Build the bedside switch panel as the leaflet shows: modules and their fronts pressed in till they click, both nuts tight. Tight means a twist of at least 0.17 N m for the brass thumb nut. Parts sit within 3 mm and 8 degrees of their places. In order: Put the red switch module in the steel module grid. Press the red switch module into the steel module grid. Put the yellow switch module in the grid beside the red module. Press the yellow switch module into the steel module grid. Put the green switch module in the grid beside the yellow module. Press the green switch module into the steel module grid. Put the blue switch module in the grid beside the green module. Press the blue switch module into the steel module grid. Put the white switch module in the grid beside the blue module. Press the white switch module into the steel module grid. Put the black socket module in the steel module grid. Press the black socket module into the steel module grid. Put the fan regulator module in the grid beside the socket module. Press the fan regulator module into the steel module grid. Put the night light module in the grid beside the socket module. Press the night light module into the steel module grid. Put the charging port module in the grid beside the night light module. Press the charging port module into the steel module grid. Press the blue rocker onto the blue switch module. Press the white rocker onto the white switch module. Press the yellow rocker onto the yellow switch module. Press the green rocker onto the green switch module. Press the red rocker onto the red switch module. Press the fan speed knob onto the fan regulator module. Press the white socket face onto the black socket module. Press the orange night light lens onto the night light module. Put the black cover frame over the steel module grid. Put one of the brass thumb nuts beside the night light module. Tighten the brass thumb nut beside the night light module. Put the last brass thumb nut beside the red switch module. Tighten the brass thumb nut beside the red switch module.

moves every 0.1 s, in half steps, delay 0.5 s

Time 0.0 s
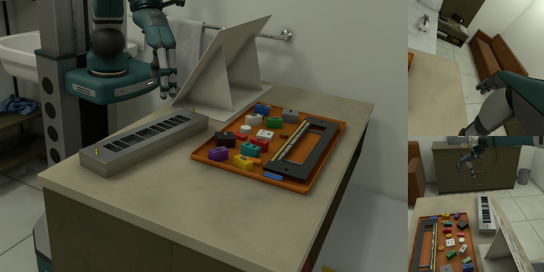C525 R486566443500600500535500406096t515488623i521606624m504606625e441505551

hold
R501502503
R507502505502498501500
R513506510504496502500
R519512517507494505500
R525516524508492506500
R533518529510490507500
R537522535512488507500
R539522541513486510500
R543522547515484511500
R545520552517482512500
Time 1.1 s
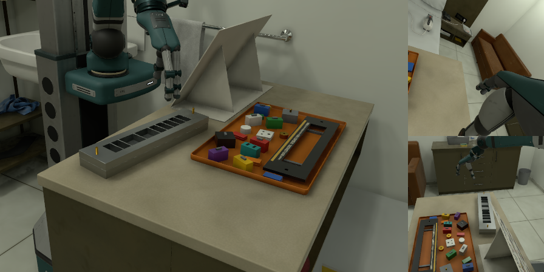C525 R488567445499600503537503407096t515488623i521606624m504606625e442505551

R547522557519480512500
R548522562519480512500
R548524562518480514500
R544524560518480514500
R542522559518480514500
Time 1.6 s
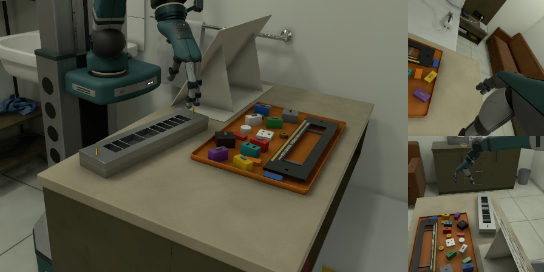C525 R497573455490599513547516413096t515488623i521606624m504606625e446506551

R538516558518482514500
R534514558516482513500
R531512559516482513500
R527510555514484513500
R522508546511486509500
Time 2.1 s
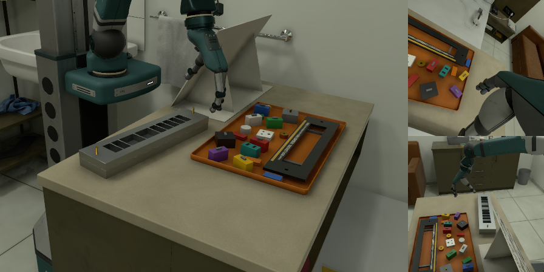C525 R508579472475593526559536428096t515488623i521606624m504606625e453509550

R517506538509490508500
R511504531508492508500
R510504524507492505500
R505502515
R502500510501498503500
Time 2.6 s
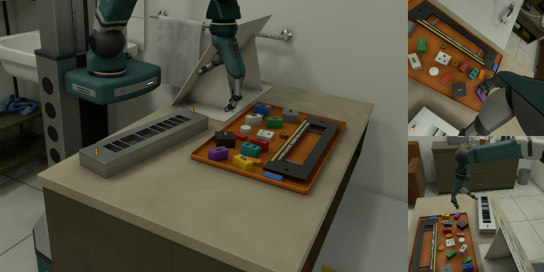C525 R516582487459585533564553445096t515488623i521606624m504606625e459511550

R500500504
hold
R500500500500500500500
hold
R501500498
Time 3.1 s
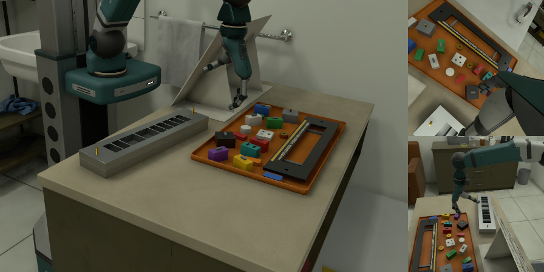C525 R519583495452580534565559453096t515488623i521606624m504606625e462512551

R503500497 B498500500
R507500494 B496500500
R509500493 B494500500
R513500490 B492500500
R514500488 B491500500
R514498488 B490500500
R515500489 B490500500
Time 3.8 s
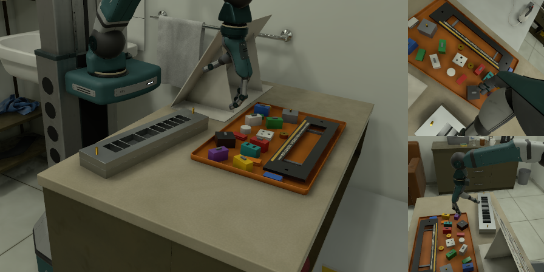C525 R519583495451580535565560454096t515488623i521606624m504606625e462512551

R515500489 B490500500
R515500489 B491500500
R512502492 B492500500
R509500493 B493500500
R507500494 B495500500
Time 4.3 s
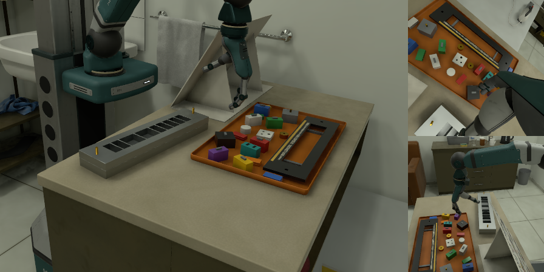C525 R519583495451580535565560454096t515488623i521606624m504606625e462515551

R503500497 B497500500
R503500499
hold
hold
hold
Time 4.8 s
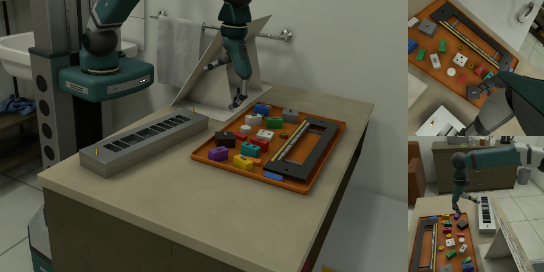C525 R519583495451580534565560454096t515488623i521606624m504606625e461519551

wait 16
R500502500e500490500
Re501482498
Re501474498
Re503472499
Re503468497
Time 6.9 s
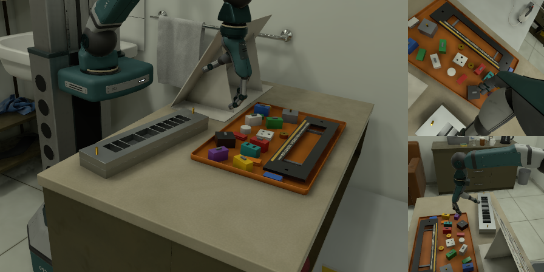C525 R519583495451580534565560454096t515488623i521606624m504606625e461519551

Re503466497
Re503464497
Re504466495
Re504468495
Re503472497
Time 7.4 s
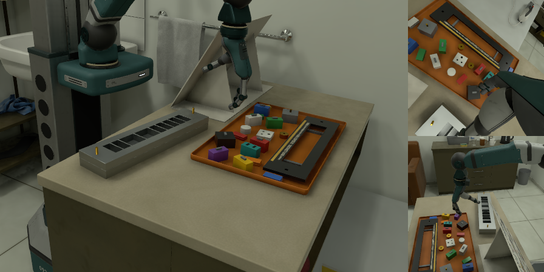C525 R519583495451580535565560454096t515488623i521606624m504606625e461514551

R500498500e503478497
Re501484498
hold
hold
hold
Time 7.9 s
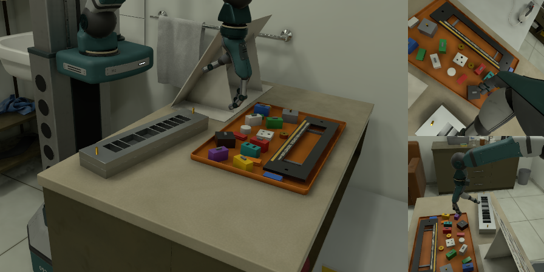C525 R519584495451580535565560454096t515488623i521606624m504606625e462506550

hold
R498498499
R495498496 B500500503
R492500492500502500500 B500500507
R494500493 B500500512
R495500496500502500500 B500500513
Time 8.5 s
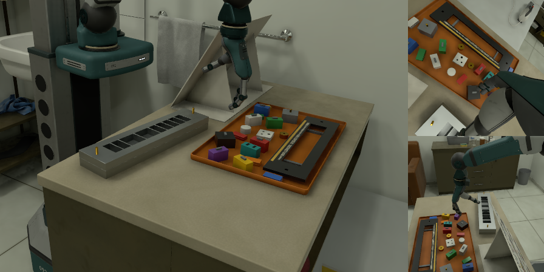C525 R519583495451580535565560454096t515488623i521606624m504606625e463502549

R493500495 B500500510
R491500492500502500500 B500500505
R489500489
R489498489500504500500
R491498490
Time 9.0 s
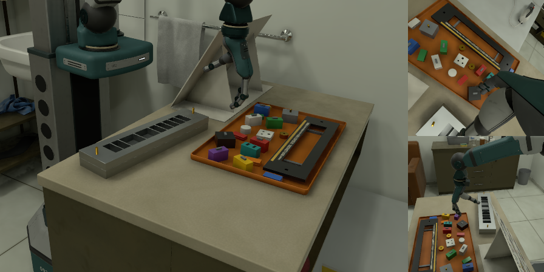C525 R520583497451580534566560454096t515488623i521606624m504606625e463502550

R494500493
hold
hold
hold
hold
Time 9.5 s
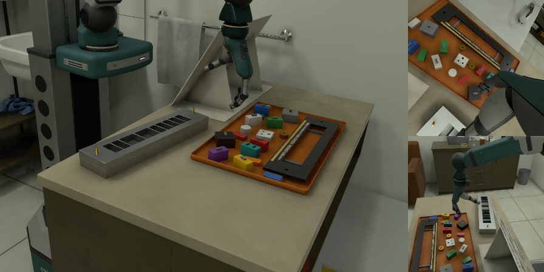C525 R520583496451580534566560454096t515488623i521606624m504606625e463502550

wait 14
R497500501 B501500500
R494500504 B503500500
R488500508 B507500500
R485500511 B510500500
R482500512 B512500500
R482500512 B511500500
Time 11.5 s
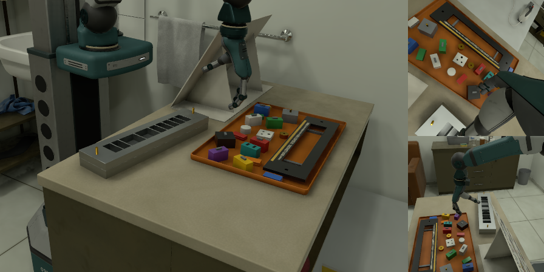C525 R519583495451580534565560454096t515488623i521606624m504606625e463502549

R485498511 B509500500
R488498508 B506500500
R495498502
R498500499 B501500501
R497500497 B500500503
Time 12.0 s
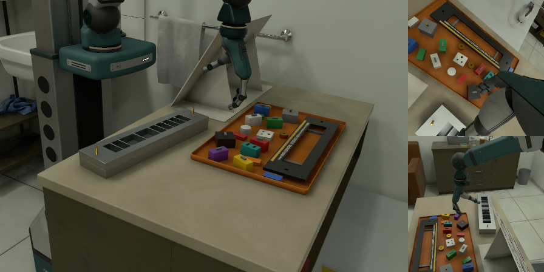C525 R519583495451580534565560454096t515488623i521606624m504606625e464499549

R497500497 B500500505
R497500497500502500500 B500500506
R493500495 B500500507
R492500492500502500500 B500500509
R489500489500502500500 B500500511
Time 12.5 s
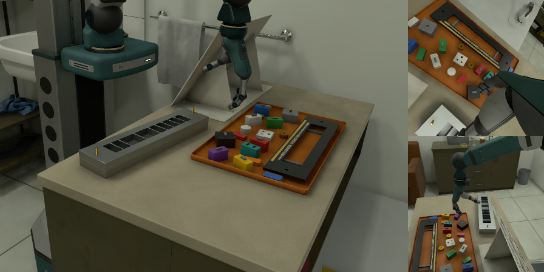C525 R519583495451580534565560454096t515488623i521606624m504606625e465497549

R488500486500504500500 B500500512
R487500486500504500500 B500500513
R483500484500504500500 B500500514
R482500481500506500500 B500500516
R481498479500506500500 B500500517
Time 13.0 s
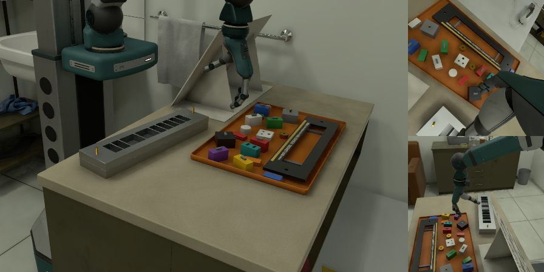C525 R520583497451580534566560455096t515488623i521606624m504606625e465497550

R479500478500506500500 B500500518
R475500476500506500500 B500500519
R474500474500506500500 B500500520
R473500471500508500500 B500500521
R471500470500508500500 B500500522
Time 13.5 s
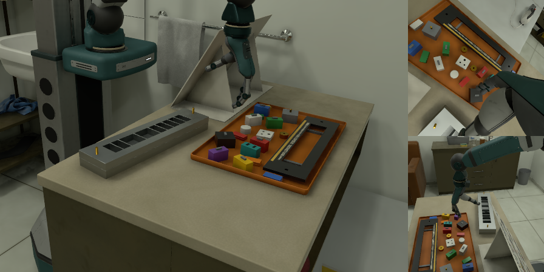C525 R521583498450580533566560455096t515488623i521606624m504606625e466498551

R471500470500508500500 B500500523
R470500468500508500500 B500500524
R468500467500508500500 B500500524
R467500466500508500500 B500500524
R466498464500510500500 B500500524
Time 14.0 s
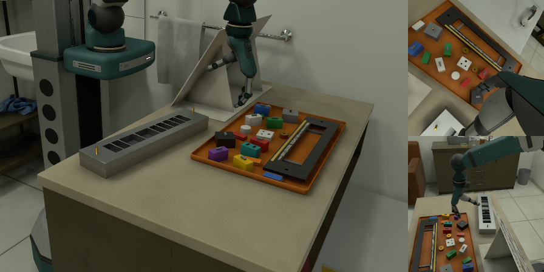C525 R522583499450580533567560456096t515488623i521606624m504606625e467498551

R466500464500510500500 B500500525
R466500464500510500500 B500500525
R466500464500508500500 B500500525
R466500464500508500500 B500500525
R466500464500510500500 B500500525
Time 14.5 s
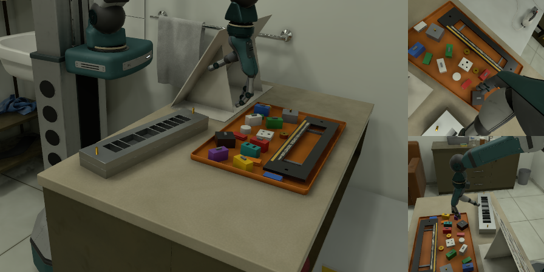C525 R523583500450580532567560456096t515488623i521606624m504606625e468498553

R466500464500510500500 B500500525
R466500462500510500500 B500500525
R466500462500510500500 B500500524
R466500464500510500500 B500500523
R466500464500508500500 B500500522
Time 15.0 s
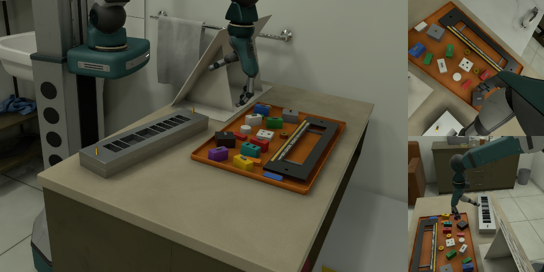C525 R523583500450580532567560457096t515488623i521606624m504606625e468499553

R467500466500508500500 B500500522
R468500467500510500500 B500500521
R470498468500508500500 B500500520
R470500468500508500500 B500500519
R472500469500508500500 B500500519
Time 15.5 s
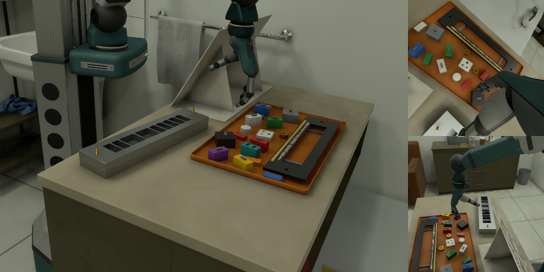C525 R523583500450580533567560456096t515488623i521606624m504606625e468499554

R473500471500508500500 B500500517
R474500474500506500500 B500500516
R474500474500506500500 B500500514
R478500475500506500500 B500500513
R479500478500506500500 B500500511
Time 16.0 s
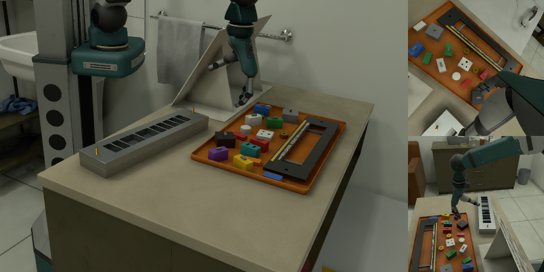C525 R522583499450580533567560456096t515488623i521606624m504606625e469500554

R482500481500506500500 B500500510
R483500484 B500500509
R485500485500504500500 B500500507
R487500486 B500500506
R489500489500502500500 B500500504
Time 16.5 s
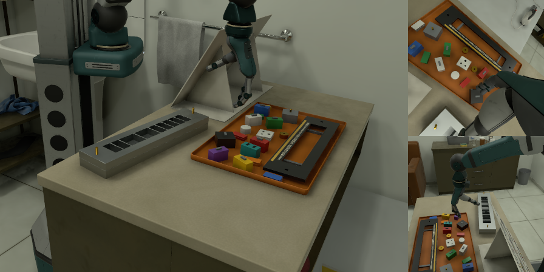C525 R522583498450580533567560456096t515488623i521606624m504606625e468500554

R492500492500502500500
R491500492500502500500
R491500490500504500500 B500500501
R493500491
R496498494 B500500502
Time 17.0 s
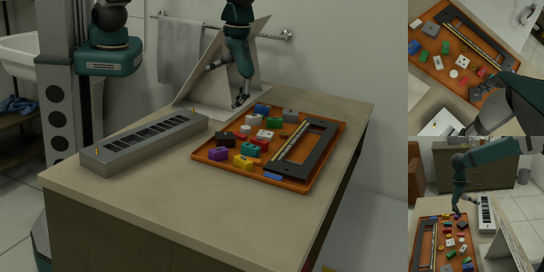C525 R521583497450580534566560455096t515488623i521606624m504606625e468501554

R495498496 B500500503
B500500505
R497500497500502500500 B499500506
R496500494 B499500506
R492500492500502500500 B499500507
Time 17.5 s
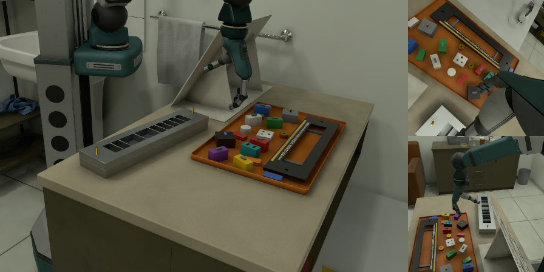C525 R519583495451580535565560454096t515488623i521606624m504606625e467501553

R491500492500502500500 B500500508
R491500490500502500500 B500500509
R491500490500504500500 B499500510
R490500487500504500500 B499500511
R487500486500504500500 B499500511
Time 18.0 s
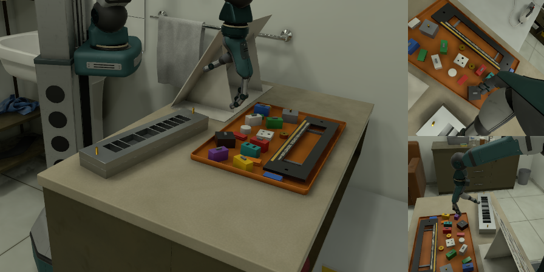C525 R519583496451580534566560454096t515488623i521606624m504606625e468501553

R487500484500504500500 B499500512
R486500483500504500500 B499500513
R486498483500504500500 B499500514
R484500480500506500500 B499500514
R483500480500506500500 B498500515
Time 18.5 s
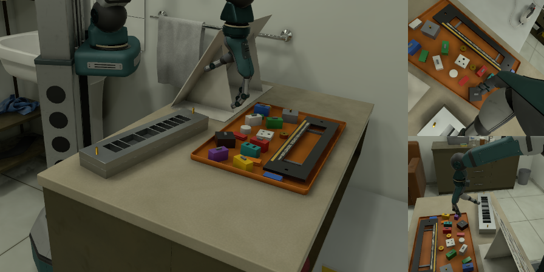C525 R520583497451580534566560455096t515488623i521606624m504606625e468501554

R481500479500506500500 B498500516
R481500479500506500500 B499500517
R480500476500506500500 B499500518
R480500474500506500500 B499500518
R477500473500506500500 B498500519
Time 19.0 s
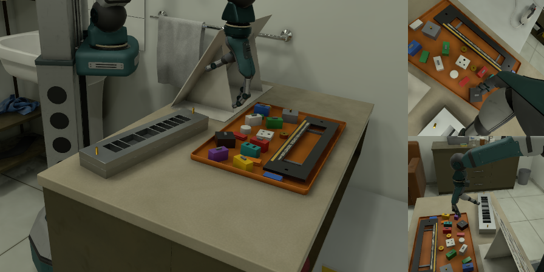C525 R521583497450580534566560455096t515488623i521606624m504606625e468502554

R477500473500508500500 B498500519
R477500473500508500500 B498500520
R475500472500508500500 B499500521
R475500472500506500500 B498500521
R474500469498508499500 B498500522
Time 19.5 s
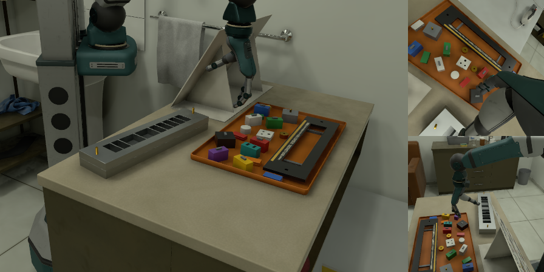C525 R521583498450580533566560455096t515488623i521606624m504606625e468503554

R471500466498508499500 B498500522
R473500467500508500500 B498500523
R473500467500508500500 B498500523
R471500466500510500500 B498500524
R469498465500510500500 B498500524
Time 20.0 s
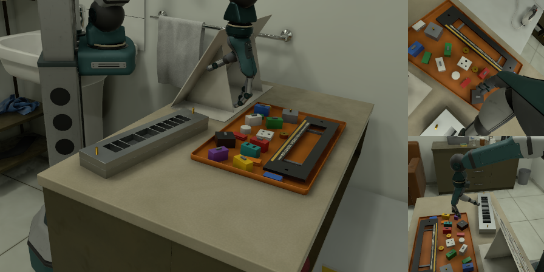C525 R522583499450580533566560456096t515488623i521606624m504606625e468504555

R469500465500510500500 B498500524
R469500465500510500500 B498500524
R469500465500508500500 B498500525
R470500463500508500500 B498500525
R468500463500510500500 B498500525
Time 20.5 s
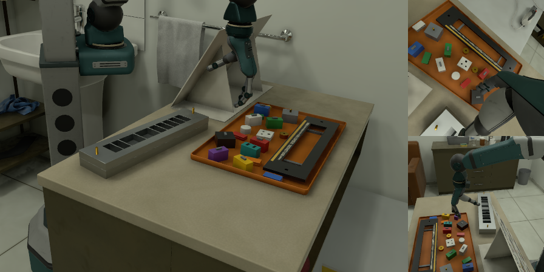C525 R522583499450580533567560456096t515488623i521606624m504606625e467506555

R468500463500510500500 B498500525
R466500462500510500500 B498500526
R468500463500510500500 B498500526
R468500463500510500500 B498500526
R467500460500510500500 B498500526
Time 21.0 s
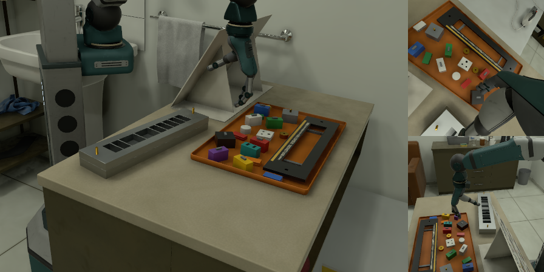C525 R522583499450580533567560456096t515488623i521606624m504606625e467507556

R467500460500510500500 B498500526
R466500462500510500500 B498500526
R466500462500510500500 B498500526
R467498460500510500500 B498500526
R467498460500510500500 B498500526
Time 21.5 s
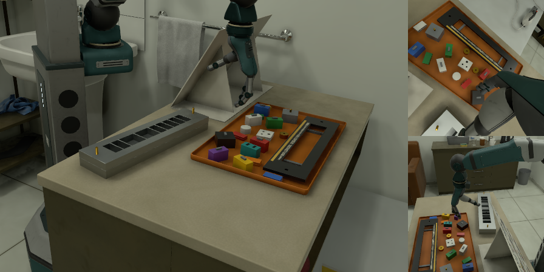C525 R522583500450580533567560456096t515488623i521606624m504606625e467509556

R466500462500510500500 B498500525
R466500462500510500500 B498500525
R466500462500510500500 B498500525
R466500462500510500500 B498500525
R468500463500510500500 B498500525
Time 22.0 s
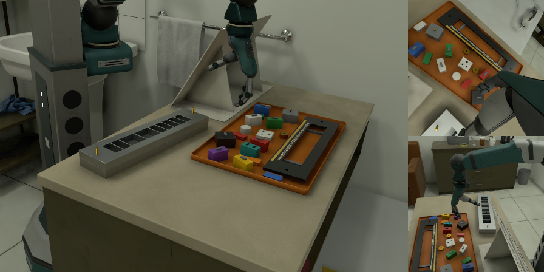C525 R522583500450580533567560456096t515488623i521606624m504606625e466510555

R468500463500510500500 B498500524
R468500463500510500500 B498500524
R468500463500510500500 B498500524
R470500463500510500500 B498500524
R469500465500510500500 B498500523
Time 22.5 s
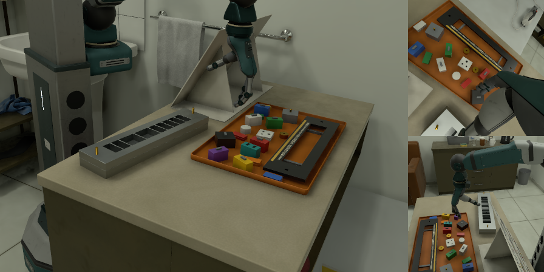C525 R522583499450580533567560456096t515488623i521606624m504606625e465512555

R469500465500508500500 B498500522
R469500465500508500500 B498500521
R471500466500510500500 B498500521
R471500466500510500500 B498500521
R472500469500508500500 B498500521
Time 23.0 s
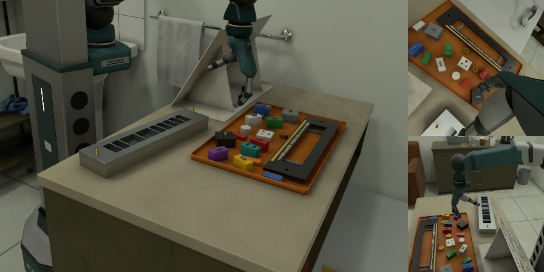C525 R522583499450580533567560456096t515488623i521606624m504606625e465514555

R474500469500508500500 B499500519
R474500469500508500500 B499500519
R474500469500508500500 B498500518
R475498472500508500500 B498500518
R475498472500506500500 B499500517
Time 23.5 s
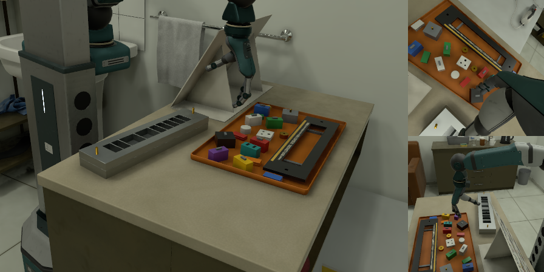C525 R521583498450580533566560455096t515488623i521606624m504606625e464515554

R478500475500506500500 B499500516
R478500475500506500500 B499500515
R479500474500506500500 B498500515
R480500476500506500500 B499500514
R481500479500506500500 B499500513
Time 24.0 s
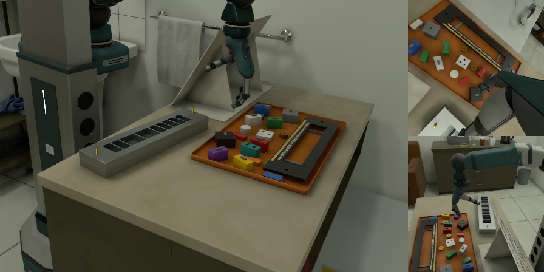C525 R521583498450580534566560455096t515488623i521606624m504606625e463517554

R481500479500506500500 B499500512
R481500479500506500500 B499500512
R483500480500506500500 B499500511
R487498484 B499500510
R486500483500504500500 B499500509
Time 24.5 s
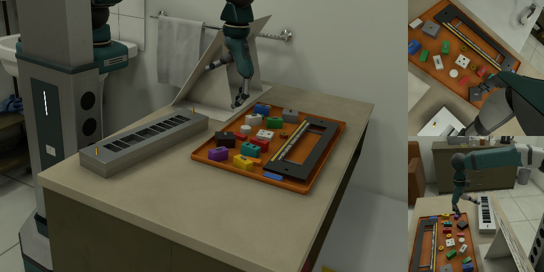C525 R520583497450580534566560455096t515488623i521606624m504606625e463518553

R485500485500504500500 B499500508
R486500487500504500500 B500500507
R489500489500504500500 B500500507
R491500490 B500500506
R491500490500502500500 B499500504
